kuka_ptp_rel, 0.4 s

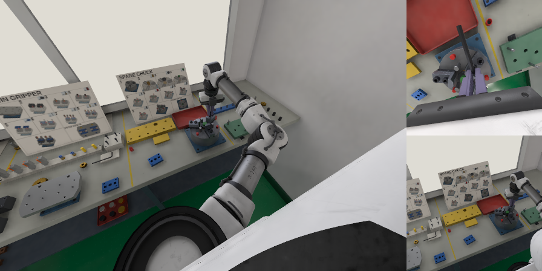R joints 70 86 -76 78 83 -103 18, 749 -322 998, 0 0 -100, -21 -98 0, 7. Torso joints 682. Base. Head -26 49. Camera 240 -34 1471, 60 -29 -75, -44 -90 0

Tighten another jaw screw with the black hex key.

PTP_REL {A1 -0.37, A2 0.90, A3 0.83, A4 -0.75, A5 0.56, A6 -0.97, A7 -4.29}
GRIP(0.0)
